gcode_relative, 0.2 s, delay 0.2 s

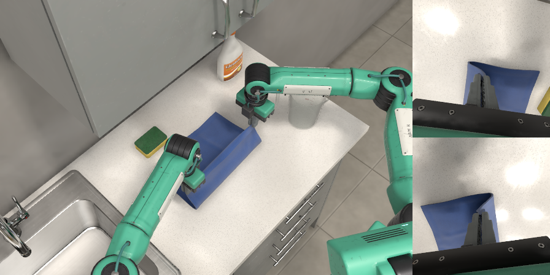R 629 -330 107, 1 0 -100, -100 -5 -1, 4. L 615 -24 106, -1 1 -100, 100 4 0, 4. Camera 97 382 1378, 40 -38 -84, -72 -70 -3

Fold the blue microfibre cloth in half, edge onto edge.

T1 G91 G1 X0.8 Y0.1 Z-0.4 A0.0 B0.0 C0.0 S1.4
T2 G91 G1 X0.5 Y-0.1 Z-0.2 A0.0 B0.0 C0.0 S1.5
